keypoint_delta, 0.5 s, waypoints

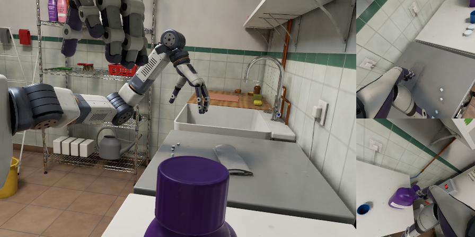R -85 8 315, 0 100 0, 77 0 -63, 96, tips 15 -12 123, 21 106 124, 4 106 125, -13 107 122, -28 104 102. L 41 187 952, -12 99 7, -86 -14 49, 96, tips 15 12 123, 21 -106 124, 4 -106 125, -13 -107 122, -28 -104 102. Base. Camera 1228, 2 24 97, 100 -7 0

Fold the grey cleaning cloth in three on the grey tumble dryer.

done
